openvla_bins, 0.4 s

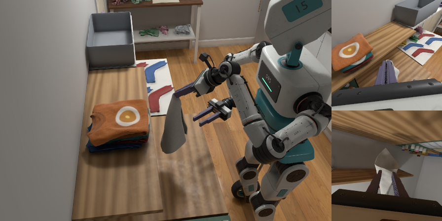R 162 53 1513, -80 42 -43, 60 53 -61, 36. L 51 -69 1247, -67 28 69, 45 -59 67, 4. Base. Camera 2006, 0 -75 -66

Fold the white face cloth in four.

128 128 128 128 128 128 72 128 128 128 128 128 128 2 128 128 128
